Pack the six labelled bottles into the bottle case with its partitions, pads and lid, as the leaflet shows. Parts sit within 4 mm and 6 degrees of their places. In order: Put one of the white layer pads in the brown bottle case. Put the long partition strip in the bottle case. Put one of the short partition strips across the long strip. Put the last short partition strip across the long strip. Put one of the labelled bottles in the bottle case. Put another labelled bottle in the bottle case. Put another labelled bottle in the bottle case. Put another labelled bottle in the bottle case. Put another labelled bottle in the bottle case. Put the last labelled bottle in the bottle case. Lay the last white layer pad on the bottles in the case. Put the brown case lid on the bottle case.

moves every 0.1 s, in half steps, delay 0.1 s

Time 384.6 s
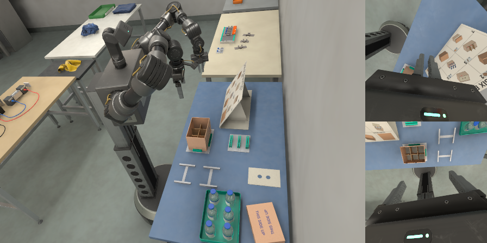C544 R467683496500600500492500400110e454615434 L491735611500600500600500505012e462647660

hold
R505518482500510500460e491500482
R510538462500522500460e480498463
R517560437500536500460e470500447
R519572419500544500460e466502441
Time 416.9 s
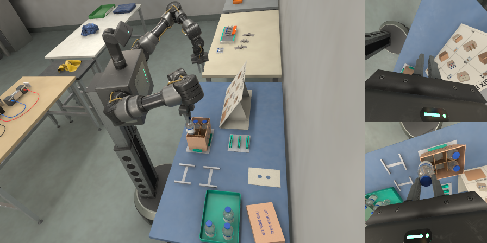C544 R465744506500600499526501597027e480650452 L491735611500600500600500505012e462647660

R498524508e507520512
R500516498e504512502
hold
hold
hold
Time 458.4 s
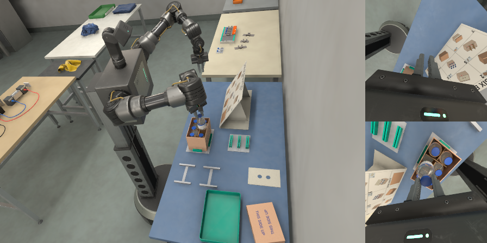C544 R481753515507599509415510449027e482660454 L491735610500600500600500505012e462647660

R506542492
R502530496
R502518498
R502512498
R502508496
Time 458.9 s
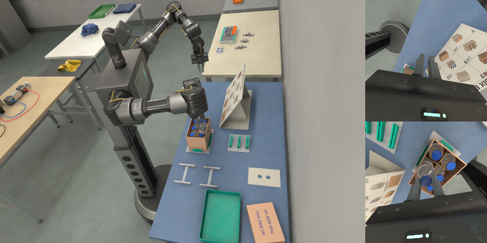C544 R482761514507599511415512449027e483667451 L491735610500600500600500505012e462647660

R500504492
R500506494498500498500
R502510500494500500500
R504516508490500504500
R505518514488502507500
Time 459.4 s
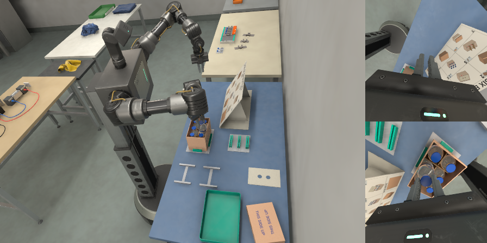C544 R482763513506599509415510449027e484668454 L491735610500600500600500505012e462647660

R505518516488500507500
R503514514488500507500
hold
R498502502
hold
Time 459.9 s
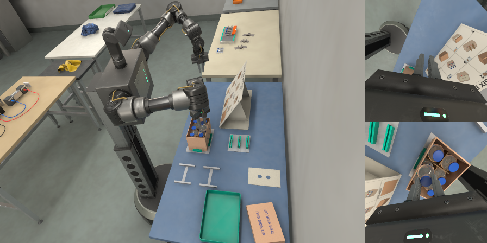C544 R483767516501600501414501449027e484669462 L491735611500600500600500505012e462647660

hold
hold
R500520502
R500540502
R498554500
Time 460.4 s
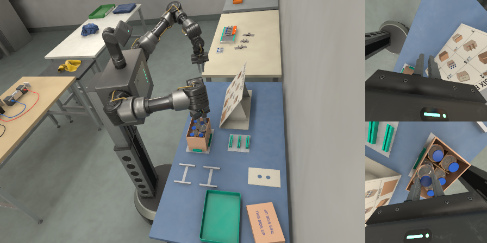C544 R483768516501600501414501449027e484670462 L491735610500600500600500505012e462647660

R500550500
R500542498
R500530500
hold
R500504500500500500515
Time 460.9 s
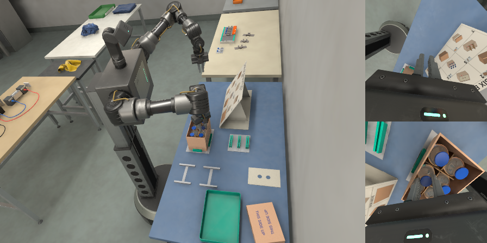C544 R483779517501600501414501449027e485679463 L491735610500600500600500505012e462647660

R500502500500500500506
hold
hold
hold
hold
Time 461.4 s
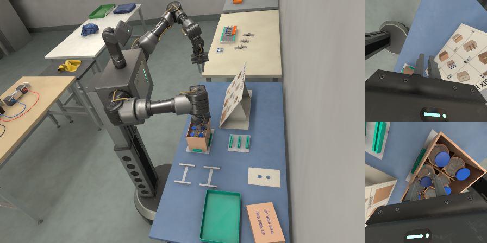C544 R483779517501600501414501448033e485679464 L491735610500600500600500505012e462647660

R500476498
R500450498
R500424498
R496416500
R498408500e492424492
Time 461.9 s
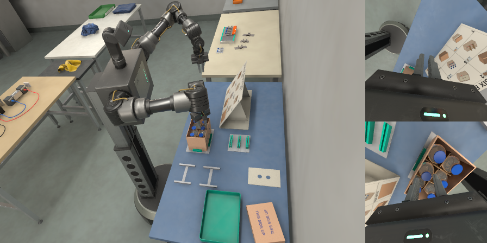C544 R483770516501600501414501449033e485674462 L491735610500600500600500505012e462647660

R498406502e488422494
R500406500e486424491
R500408498
R502410500
R500412500
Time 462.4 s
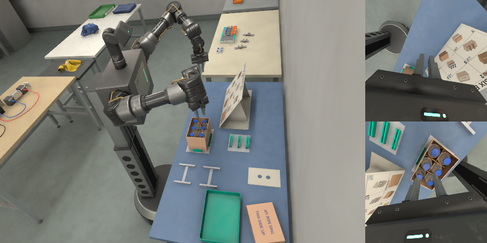C544 R483746516501600501414502448033e481653459 L491735610500600500600500505012e462647660

R500424500e478430497
R500440500e476432501
R500466500e482454503
hold
hold
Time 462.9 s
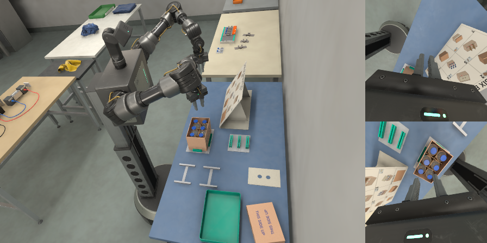C544 R483733517501600501414501449033e477641459 L491735610500600500600500505012e462647660

hold
hold
R500500500
B500500501
B500500507
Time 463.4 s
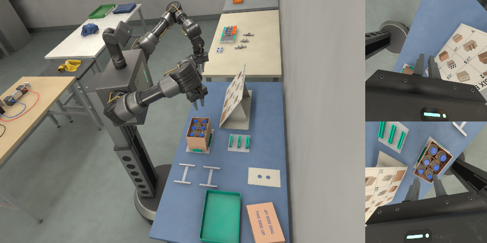C544 R483733516501600501414501448033e477641459 L491735610500600500600500506012e462647660

B500500514
B500500516
B503500510
B513500507
B529500509
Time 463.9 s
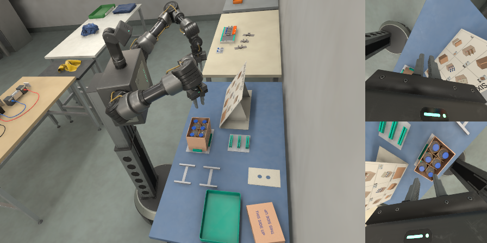C544 R484733521501600501416501445033e480641463 L489735615500600500600500509012e457647663

B542500514
B547501516
B543501516
B530500511
hold
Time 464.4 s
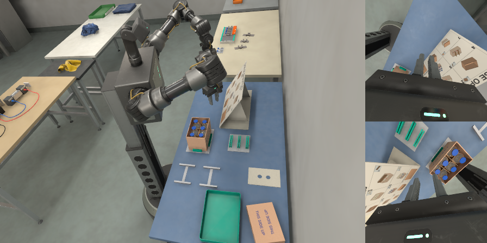C544 R509734526500600501419500441033e505641468 L509736620499600500599501514012e472647666

hold
hold
hold
hold
hold
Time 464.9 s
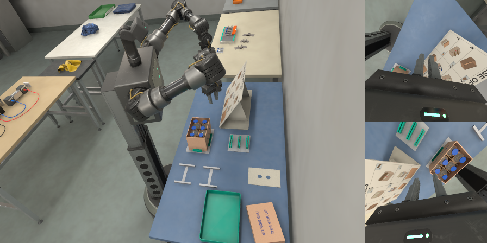C544 R504732525502600501419502441033e505641468 L504734619501600500599499514012e472647667

hold
hold
hold
hold
hold
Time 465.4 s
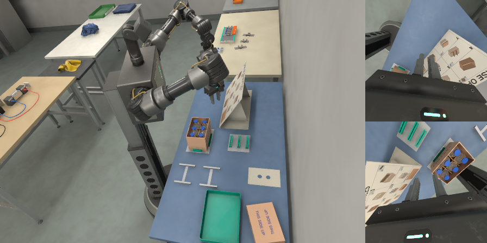C544 R506734525501600501419501441033e506641468 L506735620500600500599500514012e473647666

R517516478500506500500
R534534456500512502500
R546552427500520502500
R550560412500524500500
R553564402500526500500
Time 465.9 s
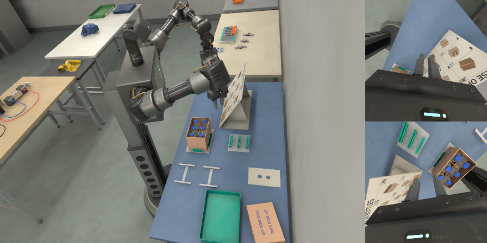C544 R513741514500600501413500450033e507647458 L507735620500600500599500514012e472647667

R557566403500528500500
R559566405500528500500
R561568407500528500500
R559566407500526500500
R559566405498526498500e493544445
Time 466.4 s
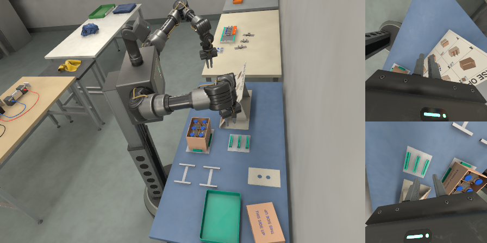C544 R525756494500600501405500469033e508658443 L506735620500600500599500514012e472647667

R557564407498526498500e492542453
R556566409500528498500e491544459
R558566409500528500500
R561566407500528500500
R561566405500526500500
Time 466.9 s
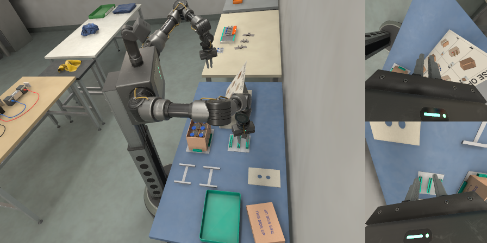C544 R539771472500600500400500490033e506669432 L506735620500600500599500514012e472647667

R557566405500526498500
R557566405498526498500
R559566405498526498500
R559564407500526500500e500572512
R556562410500526500500
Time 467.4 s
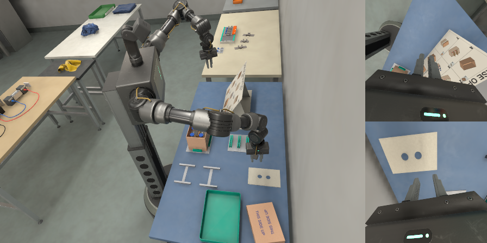C544 R554788447500600500401500514033e505685429 L506735620500600500599500514012e472647667

R539558436500518500500
R525554465498510498500
R510544487
R504532499
R502516502
